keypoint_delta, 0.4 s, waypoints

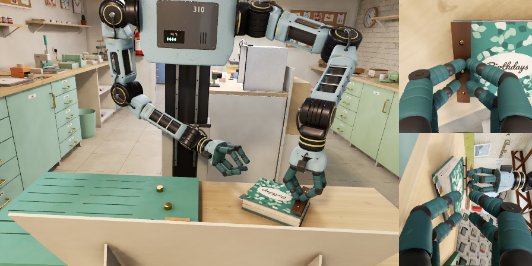R 145 371 763, 73 12 -67, 10 -99 -7, 9, tips 18 -13 131, 19 13 131, -19 13 131, -19 -13 131. L 284 378 623, 0 100 1, -84 -1 55, 0, tips 18 7 128, 19 -7 126, -19 -15 130, -19 8 129. Base. Camera 441, 1 33 94, 100 -4 0

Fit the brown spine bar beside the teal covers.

R499500500500504500501495500t500500500i500500500m500500500r500501500 L500507500500500499500500499t500498499i500501500m500514495r500491496 B500501500
